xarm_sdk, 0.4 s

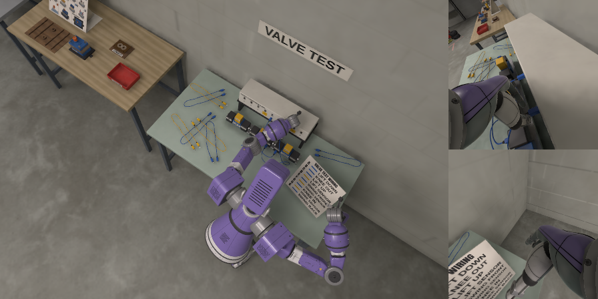R 418 -279 383, 27 46 -84, 39 -85 -34, 71, tips 16 -12 123, 15 105 124, 6 44 75, -10 40 66. L 635 316 202, 26 -20 -95, 32 -91 28, 9, tips 15 -31 124, 16 -65 125, 6 -45 63, -10 -42 56. Base. Camera -373 -218 2198, 28 30 -91, 77 -64 2
right.set_servo_cartesian([417.7, -278.8, 383.5, -158.0, -24.4, 15.3])
right.set_gripper_position(632)
right.move_thumb(15.7, -12.0, 123.0)
right.move_index(15.2, 105.0, 123.9)
right.move_middle(5.8, 43.8, 74.5)
right.move_ring(-9.9, 40.5, 66.1)
left.set_servo_cartesian([635.5, 316.4, 202.0, 163.6, -9.6, 22.4])
left.set_gripper_position(80)
left.move_thumb(15.2, -31.1, 124.2)
left.move_index(15.6, -65.4, 125.2)
left.move_middle(6.2, -45.0, 63.4)
left.move_ring(-9.8, -42.3, 56.4)
base.move(0.0, 0.0, 0.0)

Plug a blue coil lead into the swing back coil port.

right.set_servo_cartesian([417.7, -279.2, 383.5, -158.0, -24.4, 15.3])
right.set_gripper_position(630)
right.move_thumb(15.6, -12.3, 123.5)
right.move_index(15.1, 105.9, 123.9)
right.move_middle(5.8, 43.7, 74.4)
right.move_ring(-9.9, 40.7, 66.4)
left.set_servo_cartesian([563.7, 309.4, 219.1, 160.5, -14.6, 12.2])
left.set_gripper_position(126)
left.move_thumb(15.3, -27.0, 124.2)
left.move_index(15.1, -67.3, 125.2)
left.move_middle(6.3, -44.8, 71.4)
left.move_ring(-9.8, -40.2, 65.2)
base.move(-0.1, 0.0, 0.0)
